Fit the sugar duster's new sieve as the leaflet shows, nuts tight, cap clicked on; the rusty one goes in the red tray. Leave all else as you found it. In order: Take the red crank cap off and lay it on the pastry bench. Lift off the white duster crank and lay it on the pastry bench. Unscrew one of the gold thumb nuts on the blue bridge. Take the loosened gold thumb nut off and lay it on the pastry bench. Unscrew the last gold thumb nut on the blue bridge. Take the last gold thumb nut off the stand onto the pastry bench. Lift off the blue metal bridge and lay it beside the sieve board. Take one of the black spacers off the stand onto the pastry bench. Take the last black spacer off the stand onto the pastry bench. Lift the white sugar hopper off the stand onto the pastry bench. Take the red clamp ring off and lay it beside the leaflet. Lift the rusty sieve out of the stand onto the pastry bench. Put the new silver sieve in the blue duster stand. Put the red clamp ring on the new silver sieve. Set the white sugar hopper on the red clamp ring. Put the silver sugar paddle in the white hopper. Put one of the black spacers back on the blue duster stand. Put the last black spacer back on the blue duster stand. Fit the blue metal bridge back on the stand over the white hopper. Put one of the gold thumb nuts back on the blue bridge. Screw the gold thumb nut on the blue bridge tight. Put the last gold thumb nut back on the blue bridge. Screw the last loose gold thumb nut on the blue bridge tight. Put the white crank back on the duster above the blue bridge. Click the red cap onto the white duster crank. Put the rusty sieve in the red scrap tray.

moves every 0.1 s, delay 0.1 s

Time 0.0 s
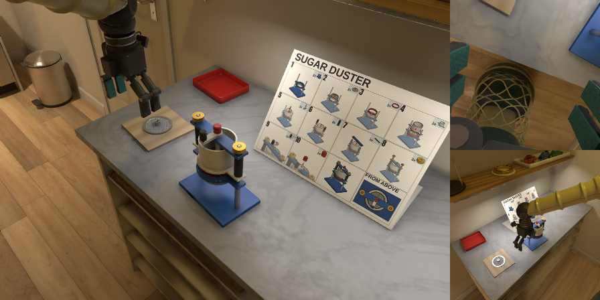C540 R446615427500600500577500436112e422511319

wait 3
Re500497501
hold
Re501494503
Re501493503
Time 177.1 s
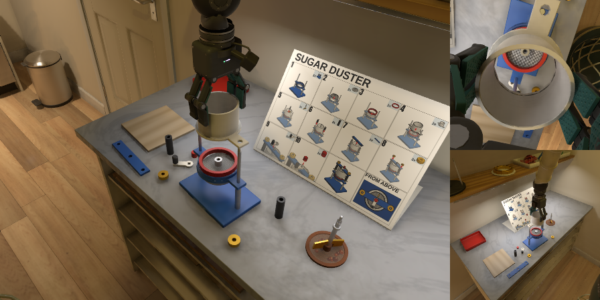C540 R496603405500600500423500437086e428447386

R500505501
R500506500
R500508500
R500512500
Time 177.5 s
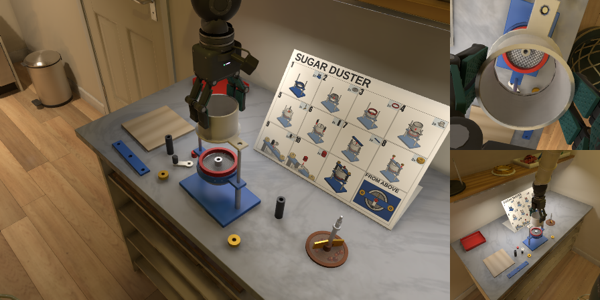C540 R496606405500600500423500436086e431449387

R499520501
R499525502
R499526501
R499526500
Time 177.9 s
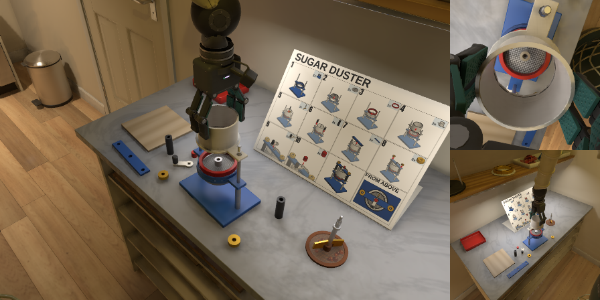C540 R496613405500600499423500436086e436452390

R498526500
R498525500
R499517500
R499509501
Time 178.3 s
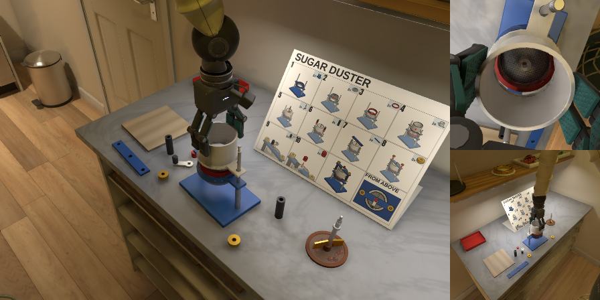C540 R496625405501600500423500436086e446458393

hold
R499501500
R499500500
hold
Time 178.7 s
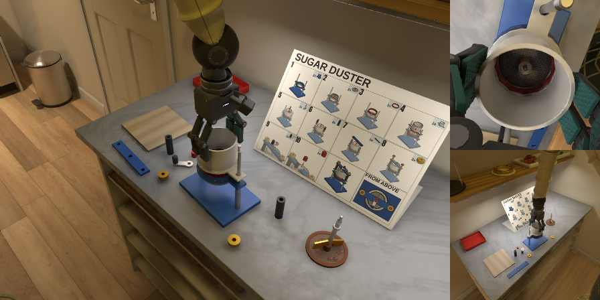C540 R496627405500600500423500436086e449459393

R499500500500500500517
hold
hold
R500500500
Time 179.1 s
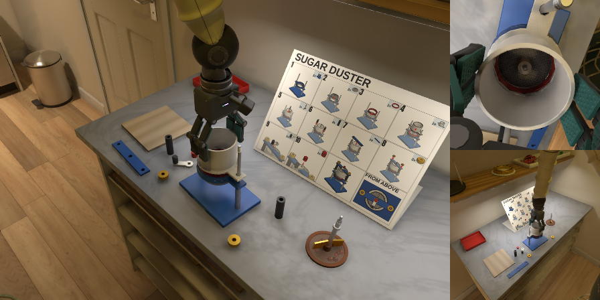C540 R496627405501600500423500436098e449459393

R500498500
R500489500
R501479499
R505479496500498500500
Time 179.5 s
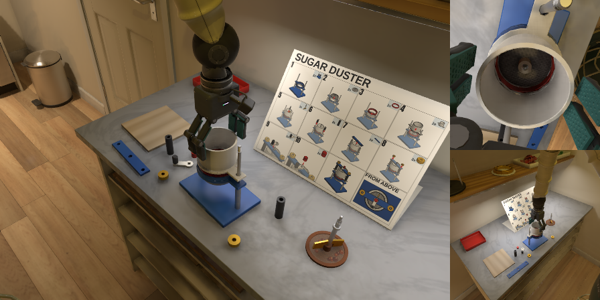C540 R496624405500600500423500436103e445456392

R511486492500495500500
R524495485500490501500
R535501479500486501500
R538505475500483500500
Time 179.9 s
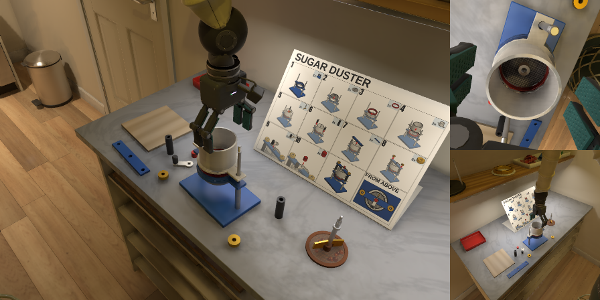C540 R503619400500600500431500428103e453454385

R536506474500482499500
R533506477500482499500
R532506479500482500500
R533506479499482500500
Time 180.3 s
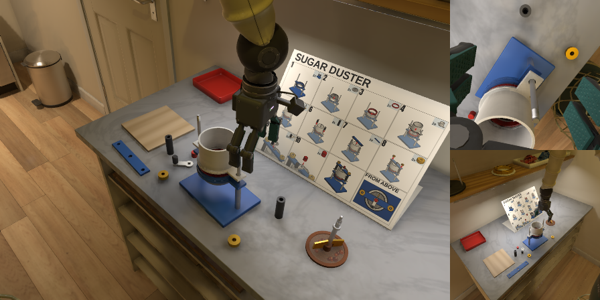C540 R519622390500600501453500412103e470457374

R533507478499483499500
R531508479500482499500
R531508478500482499500
R533509478500482499500
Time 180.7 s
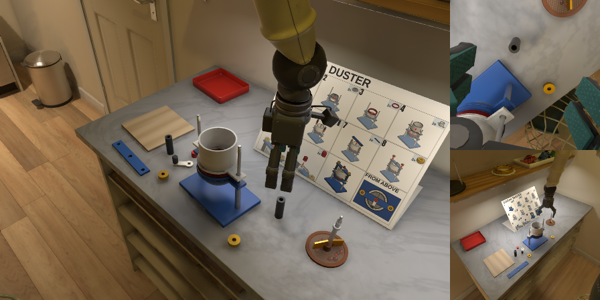C540 R533625380500600500479500402103e483460363

R534510477500482500500
R535510476500483500500
R535510476500484499500
R530508480500487499500
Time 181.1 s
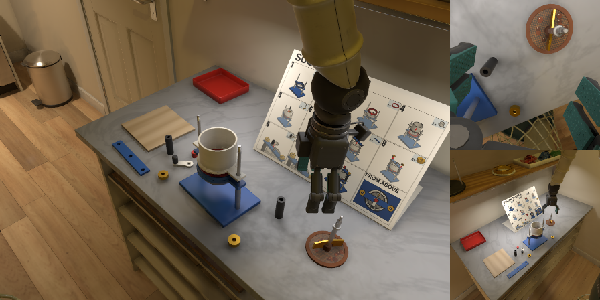C540 R548630369499600500506500400103e496466351

R521504485500491499500
R511501492
R502499498500499499500
hold
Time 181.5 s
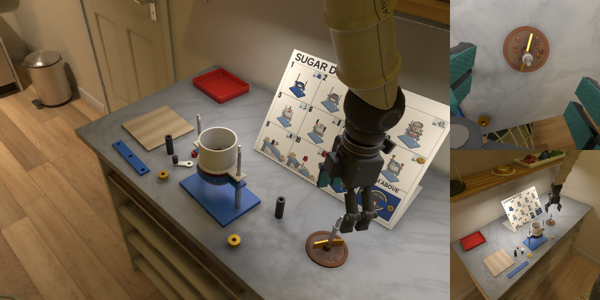C540 R556632364500600501517501401103e500469346

hold
R500500500
hold
R501504501499499503460
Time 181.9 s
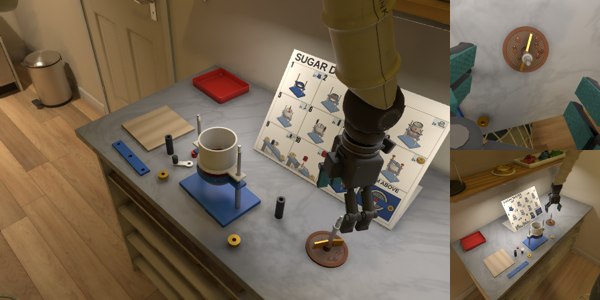C540 R556632364500600500517500401103e500469346

R504512501498497508460
R506521500498497509460
R505528500499498506460
R501528500
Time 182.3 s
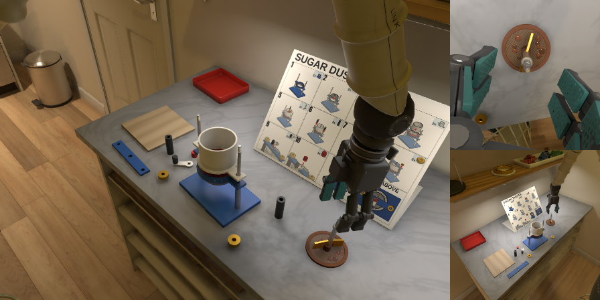C540 R558639364490599498520500402056e508478347

R499521500
R497512501
hold
hold
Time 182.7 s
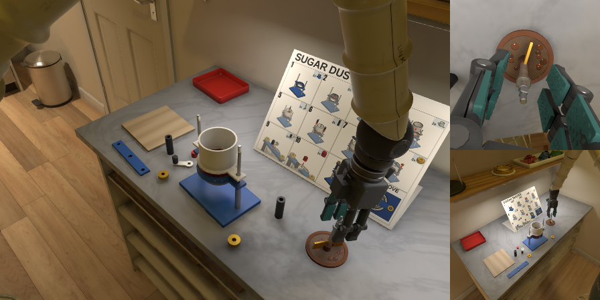C540 R559647364489599498521500402044e511482348

hold
R499499500
hold
hold
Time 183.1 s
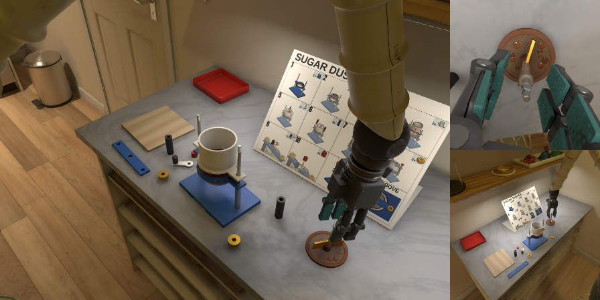C540 R558647364490599498521500402044e511483348

R502502499
hold
R500499500
hold
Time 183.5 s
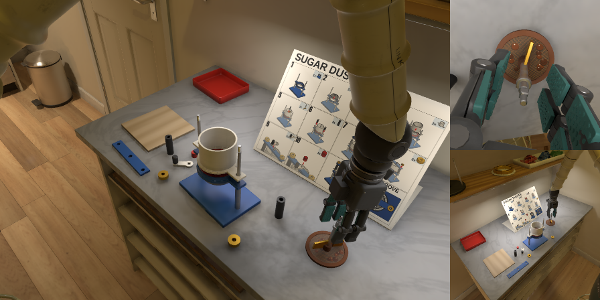C540 R559648364489599498521500402044e511483348

hold
R497499500
R497499500
R498500500
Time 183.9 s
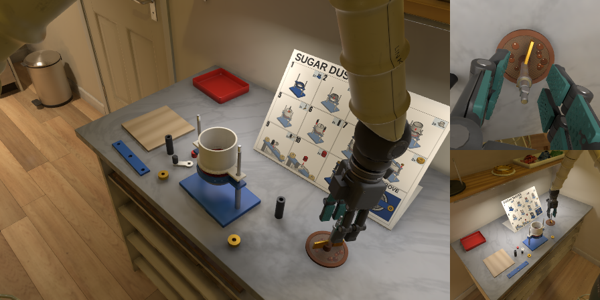C540 R558647364490599498521500402044e511483348

hold
hold
hold
hold
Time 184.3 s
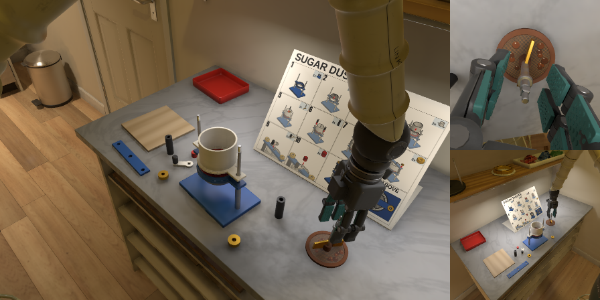C540 R558647364489599498521500402044e511483348

hold
R499499500
R498498500
hold
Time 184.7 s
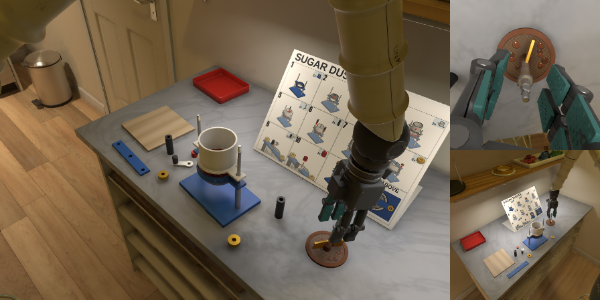C540 R558647364489599498521500402044e511483348

hold
hold
hold
R499500500500500500463
hold
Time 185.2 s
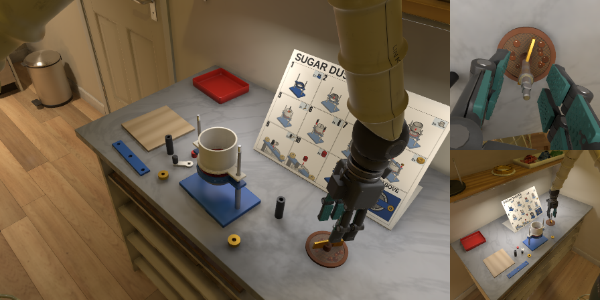C540 R558647364489599498521500402044e511483348

R499499500
hold
hold
hold
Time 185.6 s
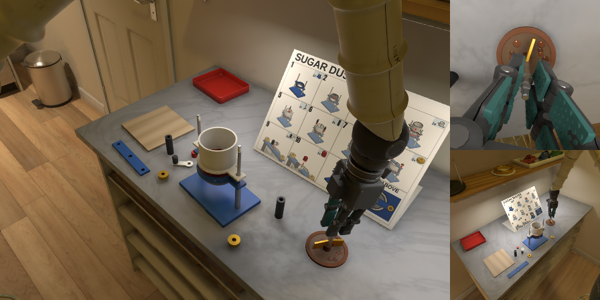C540 R557647364489599498521500402013e511483348

R499497500
R500493500
R500486500
R499479500
R498477500
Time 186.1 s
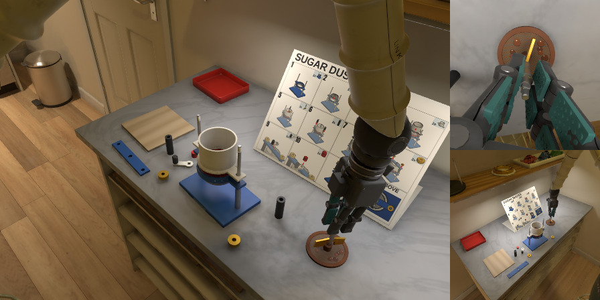C540 R558644364490599498521500402013e510480347

R499479500
R500486500
R500493500
hold
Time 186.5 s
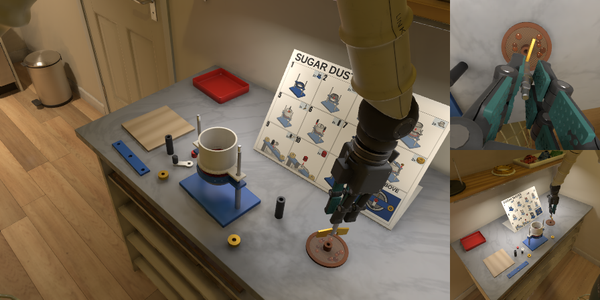C540 R558636364490599498521500402013e505474346

hold
hold
R493486504500499500500
R487472508500497499500
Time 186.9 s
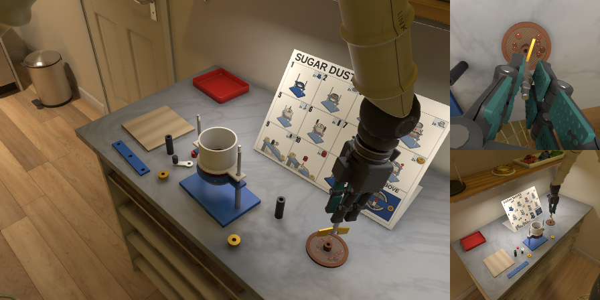C540 R557635364489599498521500402013e504473346

R479462513500494499500
R470459518500493499500
R465461522500492499500
R463464525500491499500
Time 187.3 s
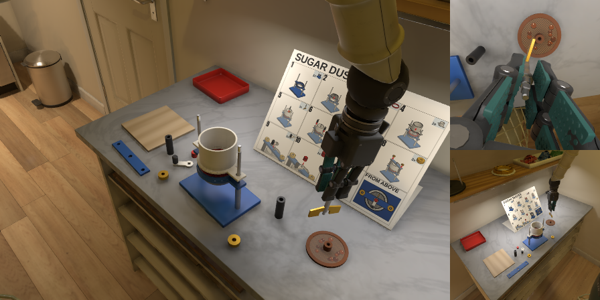C540 R550622369491600498528500404013e493462347

R462467525500491499500
R462470523500491500500
R462474522501491500500
R461474524501491500500
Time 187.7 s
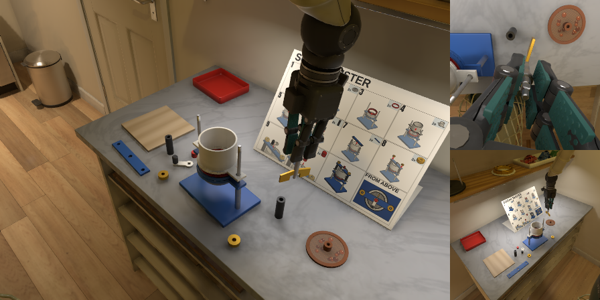C540 R532606381494600497542500409013e473448351

R457474527501491499500
R454476529500491499500
R455481529500491500500
R457487529501491500500
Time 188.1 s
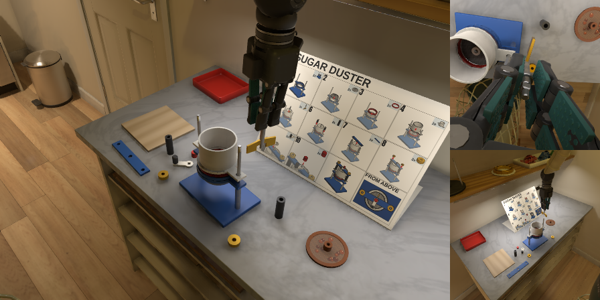C540 R513595393497600496554499416013e456440353

R461500526501492500500
R465512522501494500500
R476521516501495500500
R488523509501496500500
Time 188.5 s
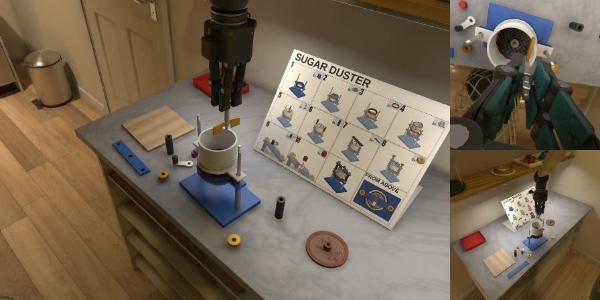C540 R497597404498600497563499422013e450440360

R497516502
hold
hold
hold
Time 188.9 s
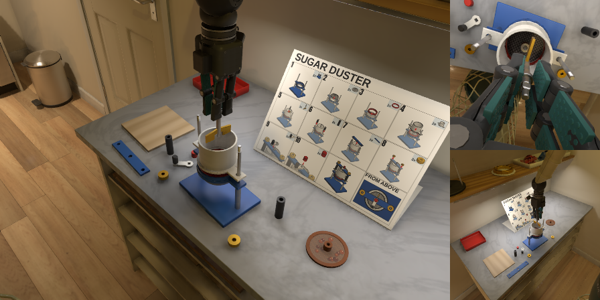C540 R496603405497600497565500424013e453442362

hold
hold
hold
R500500500
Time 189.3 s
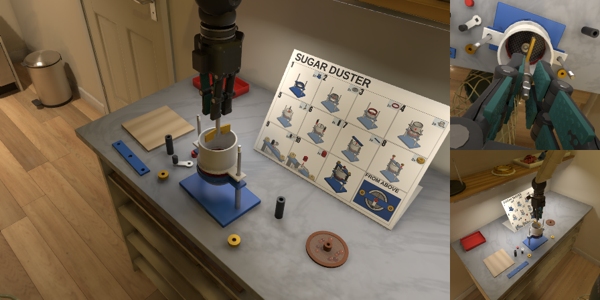C540 R496602405498600498565500424013e453442362

R500500501
hold
hold
hold
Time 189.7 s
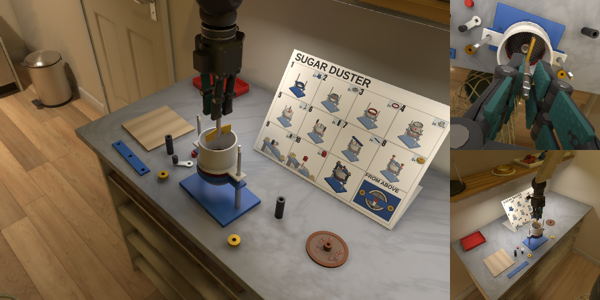C540 R496603405498600498565500424013e453442362

R498502499502501499500
R497505499503502498500
R497511499
R499518500500500499500
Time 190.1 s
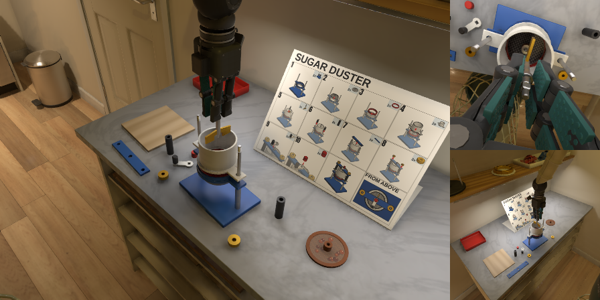C540 R496604405499600500564501423013e453442362

R500523501
R501524501
R500522499
R499519499
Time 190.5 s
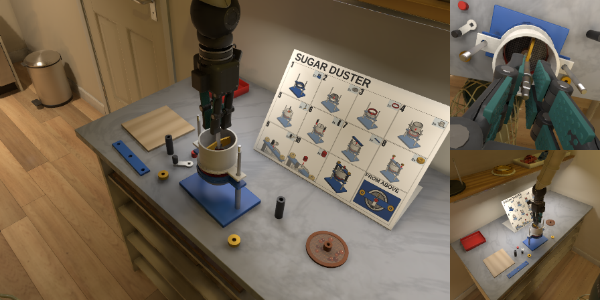C540 R496614405500600500564500423013e460449370

R499513499
R499509500
R498506500
R499505500
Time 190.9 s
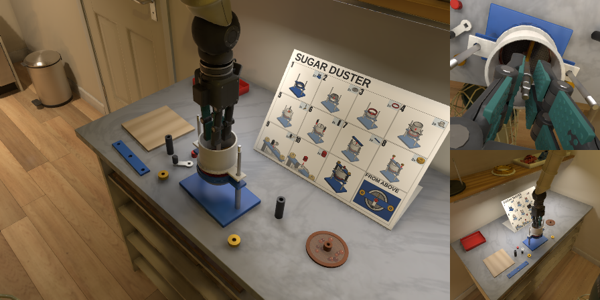C540 R496620405500600500564500423013e462451372

R499505500
R499505500
hold
hold
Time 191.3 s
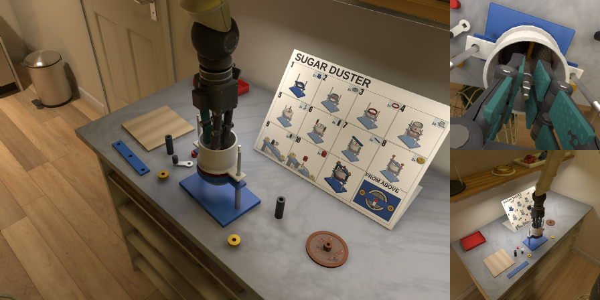C540 R495622405500600500564500423013e463453374

R499502500500500500515
R500502500500500500506
hold
hold
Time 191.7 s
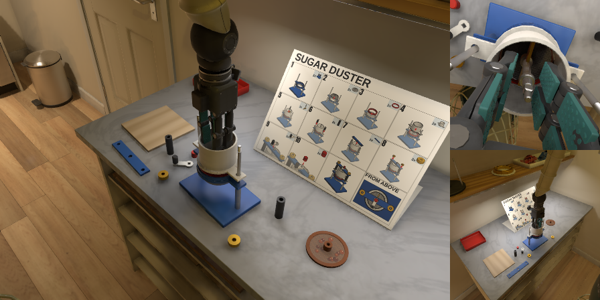C540 R495623405500600500564500423020e463453374

R499497499
R499490500
R499483500
R499479500
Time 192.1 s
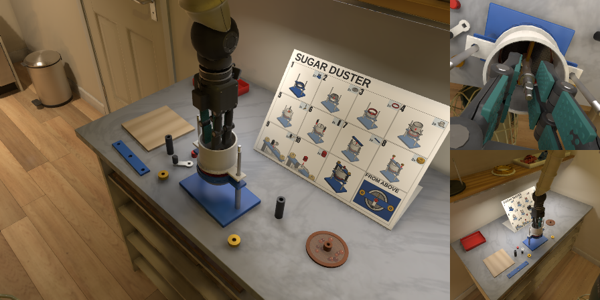C540 R495620405500600500564500423020e461450372

R499478500
R497480502500499500500
R494483506500496500500
R485488515500489500500
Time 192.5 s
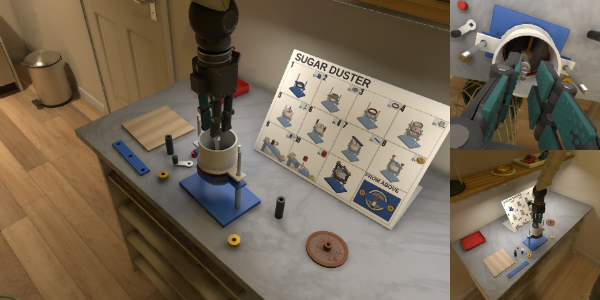C540 R494611406500600500565500424020e456445367

R476492526500481500500
R470498532499476500500
R469503534499473500500
R470507534500471501500
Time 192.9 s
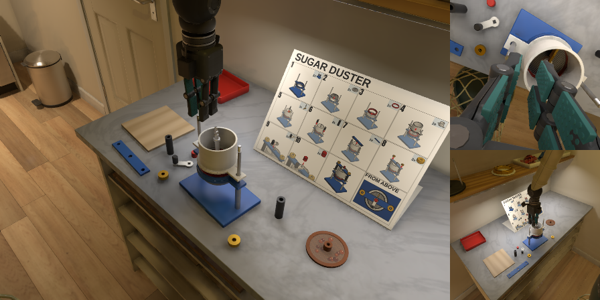C540 R484609417501600499584499446020e451445372

R472510531501471501500
R475514529501472501500
R476518529501472500500
R476523527500471500500
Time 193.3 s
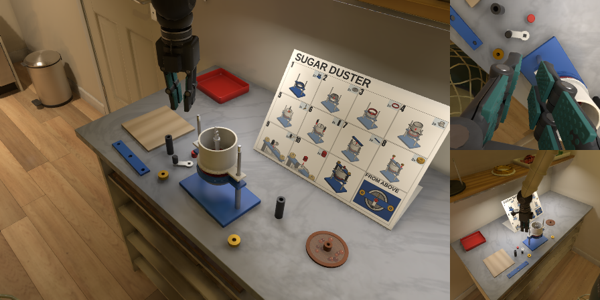C540 R473614431500600500599500487020e452451380

R477526525500471500500
R480531522501472501500
R485536518501472501500
R488541514501472500500
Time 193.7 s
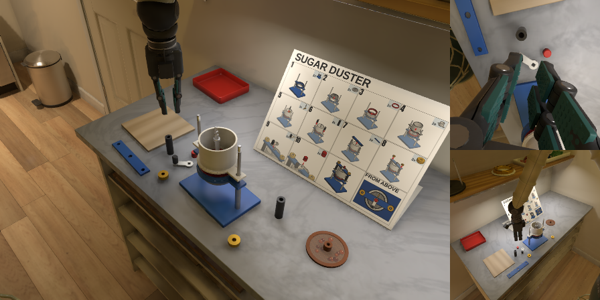C540 R463626441500600499595500530020e456462392

R490543510501474500500
R494536506501480500500
R498526502500487500500
R500514500500493500500
